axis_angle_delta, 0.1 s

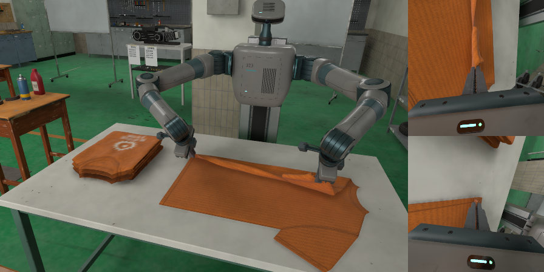R 502 -235 42, -67 0 -74, -74 1 67, 4. L 612 279 79, -59 -1 -81, -81 0 59, 3. Base. Camera 1552 116 627, -88 -25 -41, -28 96 1

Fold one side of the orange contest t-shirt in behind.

right position: 0.5 0.0 -0.7; rotation: 0.02 1.00 0.00 4.1; gripper: 0.0
left position: 0.9 0.0 -2.7; rotation: 0.06 1.00 0.00 3.1; gripper: 0.1
base: 0.0 0.0 0.0
